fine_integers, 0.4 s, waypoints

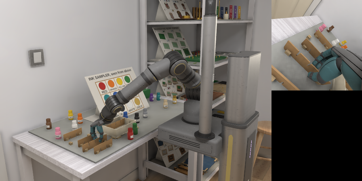R 350 422 40, 0 0 -100, 100 1 0, 20, tips 13 23 104, 18 55 105, 3 56 105. Base. Camera -504 1159 559, 62 -74 -25, -77 -64 -2
35030,42157,3979,-22063,-22354,34,1994,1281,2304,10409,1771,5542,10528,331,5574,10524,0,0,0

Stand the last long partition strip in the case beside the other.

35004,42138,3940,-22058,-22361,36,31,1382,3587,10172,1783,4702,10333,331,4732,10227,2,3,2
